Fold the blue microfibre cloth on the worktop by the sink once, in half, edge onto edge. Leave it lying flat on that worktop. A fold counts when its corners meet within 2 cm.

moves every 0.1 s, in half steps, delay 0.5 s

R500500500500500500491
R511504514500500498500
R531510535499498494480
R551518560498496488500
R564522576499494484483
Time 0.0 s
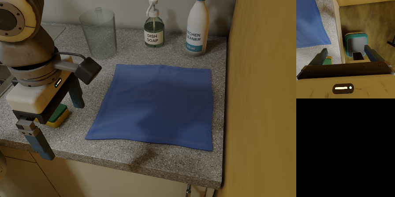C544 R460593326500600500477500403110e378492307

R569524583499494484500
R574524586499494484482
R576526588499494482500
R574524588499494482482
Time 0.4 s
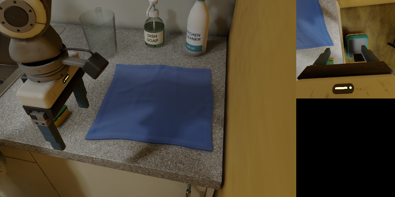C544 R466595333504600499478500402088e383493309

R574524588499494482500
R575524590499494482489
R577526590499494482500
R574524588499494482500
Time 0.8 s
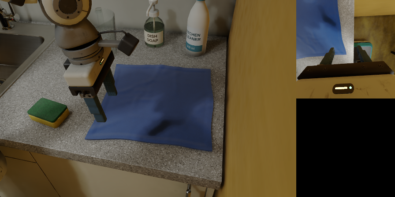C544 R480600350515599499483501402061e395497318

R574524588499494482500
R576524588499494482496
R576526588499494484500
R576526588499494484500
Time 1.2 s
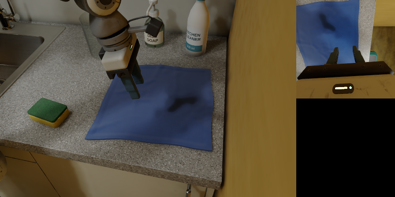C544 R495605368527596498487502401041e407505328

R574524588499494484500
R574524588499494482497
R574524586499494482500
R571524583499494484500
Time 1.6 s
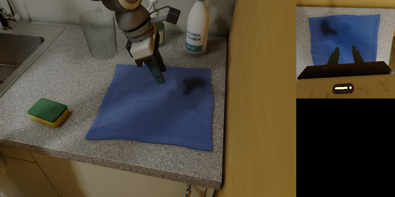C544 R510611386537593498491502400037e418516340

R561518570500496486500
R550514556500496488500
R533508537
hold
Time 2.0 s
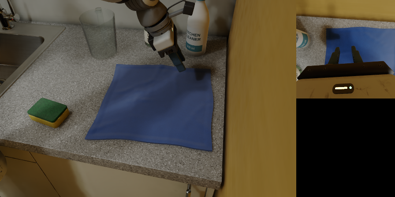C544 R525616404547588499495501400034e427532352

R503500504500500498500
hold
hold
R502504498
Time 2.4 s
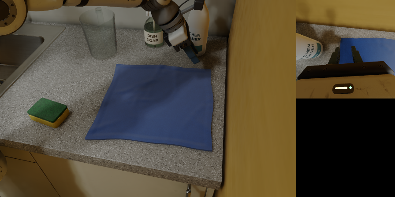C544 R535620416554584499498501400034e433548360

R501522496501504504500
R499544496501508506500
R499554496499510508500
R500546498501508506500
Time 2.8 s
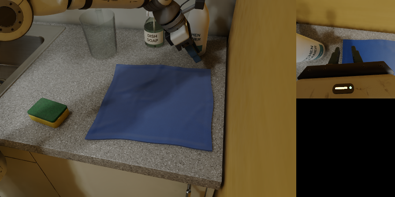C544 R536620417554584499498500400034e433548360

R500534498501506504500
R500526498
R500524500
R500520500
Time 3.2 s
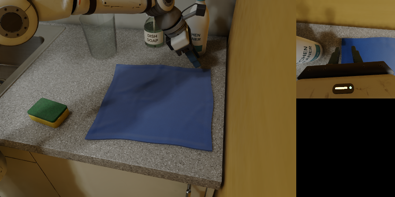C544 R536627416551586497494500400034e435553361

R500512500500500500497
hold
R500512500
hold
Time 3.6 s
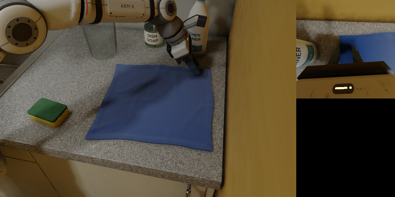C544 R536633416549587496491501400034e436557362

hold
hold
R499510496500500500490
R499508492500500500490
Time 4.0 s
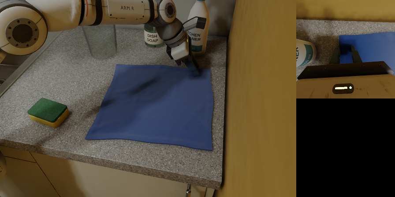C544 R536633416550586496491501400031e436557362

R498508490500500502490
R498508488500500502490
R500508488500500502490
R500508488500500502491
R498508490500500500494
R498508488
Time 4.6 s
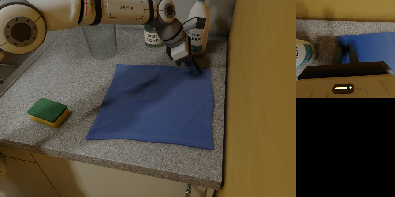C544 R535633415551586496491501400021e436556361

hold
R501508494498500502500
hold
hold
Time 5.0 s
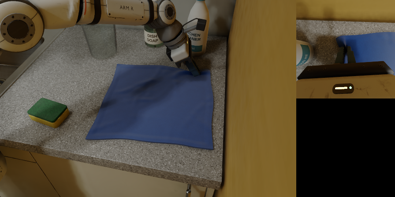C544 R535633413550587496491501400005e436553360

R499486484501500504500
R498462468503500506500
R496438454507500505500
R493428448507500507500
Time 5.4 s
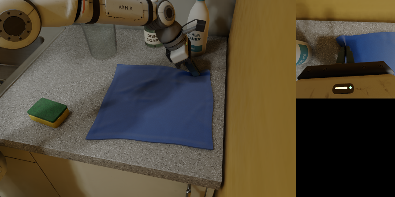C544 R535633412550586496491501400004e436553360

R490430443510500508500
R491436437510500508500
R489440429510500508500
R487444427510500510500
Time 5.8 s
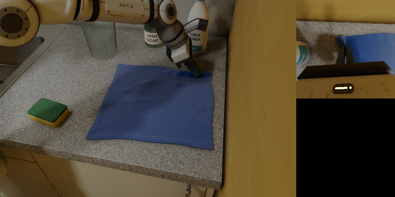C544 R535629408548588498491502400004e435546355

R487450425510502510500
R486456423510502510500
R486476423512500512500
R487502425512500512500
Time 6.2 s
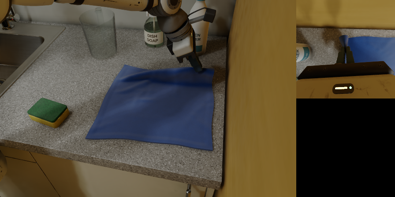C544 R533615396544590504491508401004e431532345

R488528431512500512500
R489544439512500510500
R492552443512500510500
R492552445510500510500
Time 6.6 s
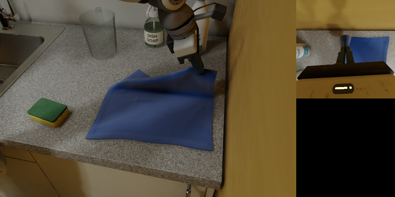C544 R531605380538592510489515402004e428522334

R491548451508500509500
R491544459507502507500
R492544467507502505500
R496544468507500505500
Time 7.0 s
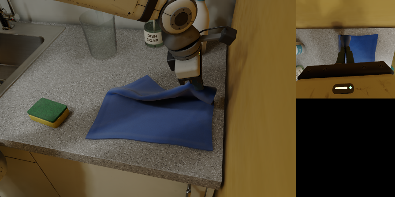C544 R529611367531593518488523403004e429520326

R495542470505500505500
R495536472505500505500
R497522484
R499510492
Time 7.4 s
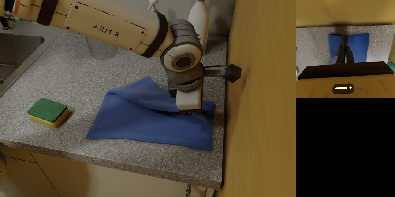C544 R527621357525594524486528405004e432522321

hold
R498498500
hold
hold
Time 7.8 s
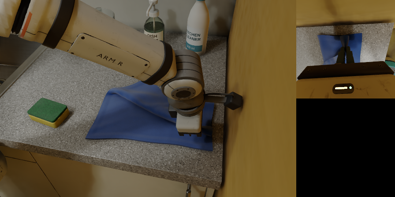C544 R526629351522594527485531406004e435524318

R500500500500500500532
hold
hold
hold
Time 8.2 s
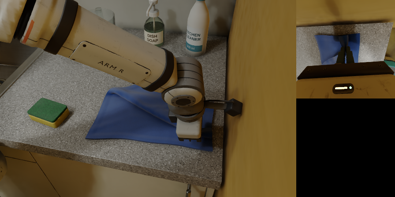C544 R526629351522594527485531406004e435524318

hold
hold
hold
hold
R499502492492500501500
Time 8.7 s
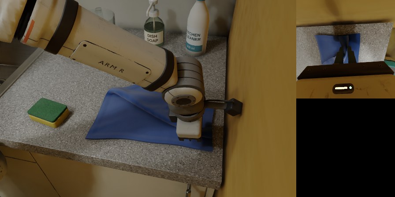C544 R526629351522594527485531406020e435524318

R497508480476500504500
R494510465470500505500
R493506448474500503500
R489488449482504503500
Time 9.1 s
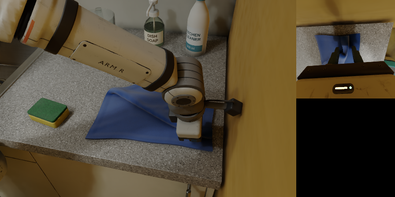C544 R526629351522594527485531406036e435524318

R488464466489510506500
R485438497496516511497
R484420523502524514500
R480422546505530515500
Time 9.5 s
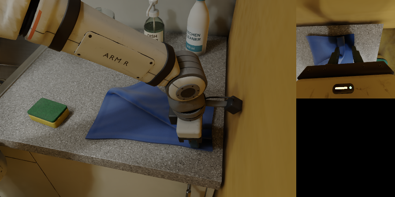C544 R525631344519597512484515402036e436525319

R474446561507534515500
R470476572507534517500
R467496577507536517500
R466506581507536517500
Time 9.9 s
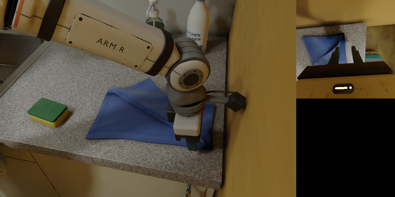C544 R522620342514599507473510404033e432521319

R466508583509536517500
R466510585509534517500
R466508583509534517500
R464508584509536517500
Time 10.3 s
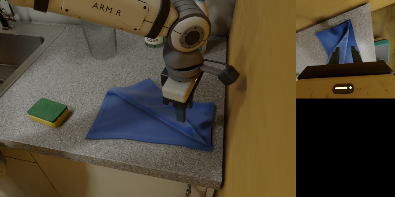C544 R516613356504600509449510414033e430521324

R464508584509536517500
R469508577507532517500
R473506568507528515500
R482506546506520509500
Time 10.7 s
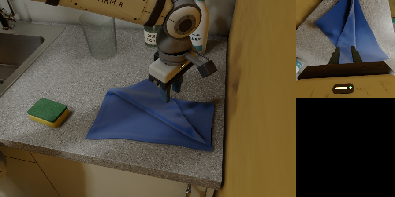C544 R510615373496599514429507430033e431523331

R490500522
hold
R500498500
R500500500500500500500
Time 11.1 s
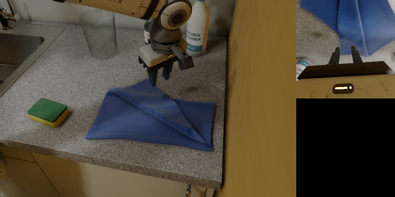C544 R503617389488597521414501449033e431527337

R497510505
R493530516500496500500
R488546522500494500500
R486552527500494500500
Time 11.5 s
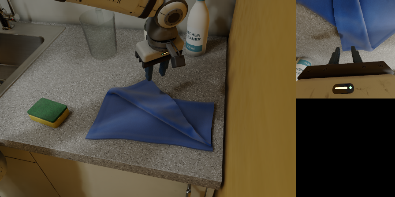C544 R502617392488597523412500453033e431527338

R487546521500496500500
R490536514500496500500
R495528509
R497524505
R498522502
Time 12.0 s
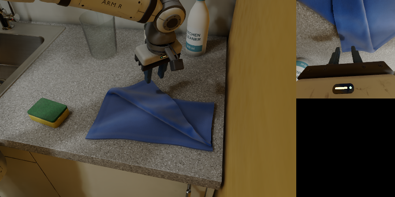C544 R500623395487597522413500450033e432530341

R500520500
R500516500
hold
hold
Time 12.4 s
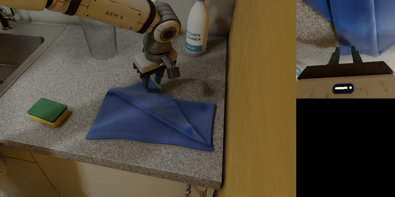C544 R498631398487597522414500448033e433533343

R496506499500500500490
R493506495500500500490
R491506494500500500490
R491506495500500500490
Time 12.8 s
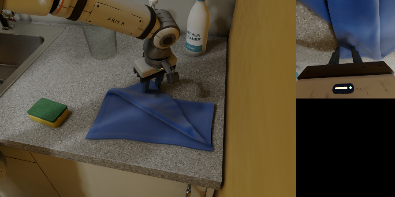C544 R498634398487597522414500449033e434534344

R489506496500500502490
R489506494500500502490
R491506494500500500493
R491506494498500500495
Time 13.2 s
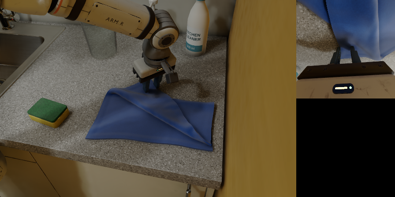C544 R497634397487597522414500449023e433532343

R493508497
hold
hold
R489484484501490496500
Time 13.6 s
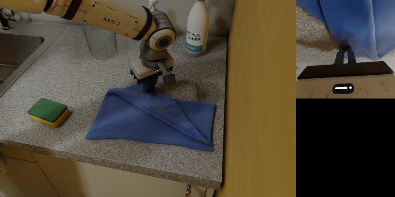C544 R496634396487596523414500449007e432531343

R482460465503482491500
R477442449504474487500
R474440444506470487500
R475450441505466485500
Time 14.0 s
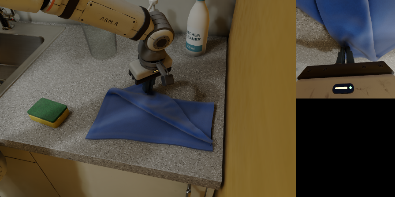C544 R495634396487597522414500449004e432530343

R473460440505464483500
R469474440503464483500
R465486441503466483500
R459500440503466485500
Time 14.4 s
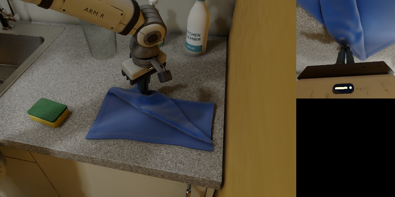C544 R491624387491597523424508435004e425520336

R453510439505466485500
R450518444505468485500
R451524452503470485500
R455528463502474487500
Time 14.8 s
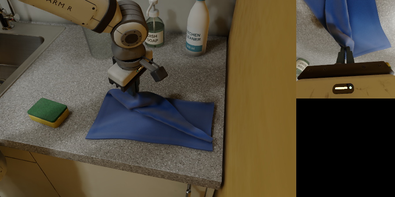C544 R485618375497597525444519419004e415509328

R461532474502476489500
R464534482502478489500
R467534486503480491500
R478522492
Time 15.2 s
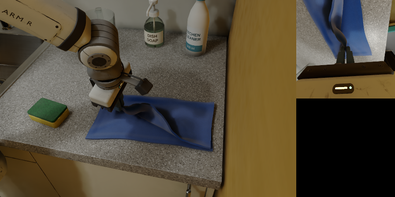C544 R475621363502596528466527410004e408503321

R491510497500496498500
hold
hold
hold
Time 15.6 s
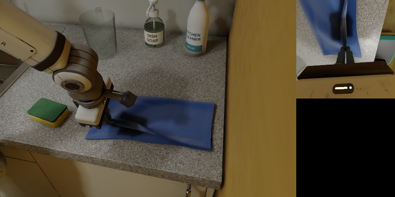C544 R468628359505595530483530406004e406502319

hold
hold
hold
R500498500500500500532
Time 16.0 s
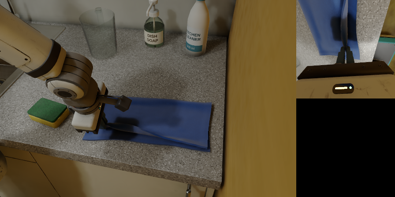C544 R467629359505595530485530406004e406502320

hold
hold
hold
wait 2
R500502498
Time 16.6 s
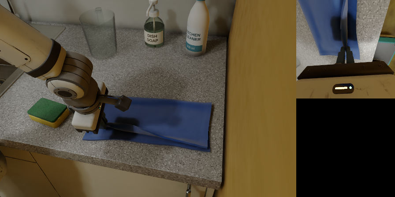C544 R467629359505595530485530406013e406502319

R498508488488500502500
R495516474474500505500
R493514459472500505500
R493508446478500504500
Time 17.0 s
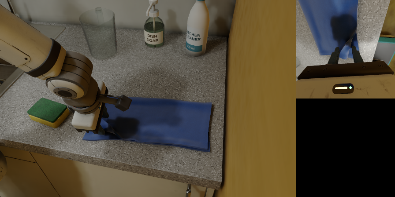C544 R467629359505595530485530406036e406502319

R492498441484500503500
R490488445488500500500
R493460463492500499500
R496432478496500501513
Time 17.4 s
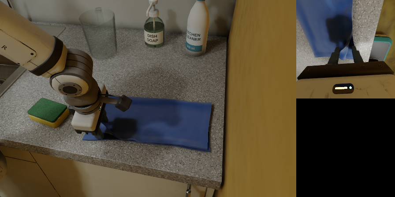C544 R466632354502598517484518403036e407503321

R498406490
R497398492500500500525
R499396494500500500500
R499402494500500500515
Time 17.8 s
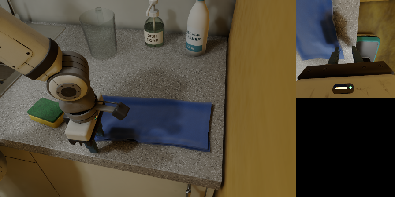C544 R464629344502600509484509402036e403501317

R499418496
R497438496
R499464496
hold
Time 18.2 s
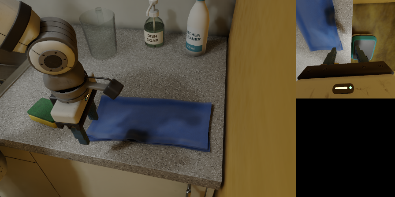C544 R464609342502600509484509402062e390495312

hold
hold
hold
hold
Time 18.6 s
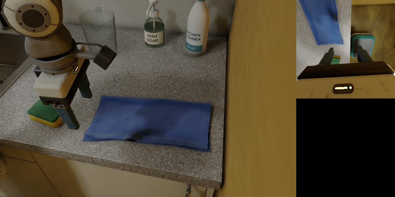C544 R463595341502600509484509402070e383493310

hold
hold
hold
hold
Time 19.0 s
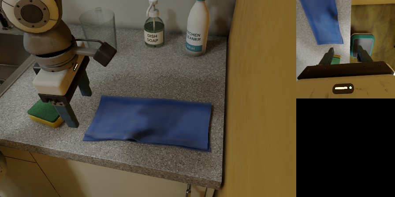C544 R464595341502600509484509402070e383493310

hold
hold
hold
hold
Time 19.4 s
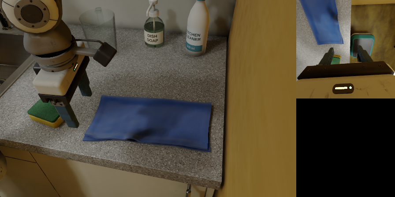C544 R464595341502600509484509402070e383493310

hold
hold
hold
hold
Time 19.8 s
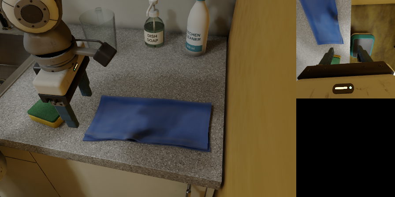C544 R464595341502600509484509402070e383493310

done
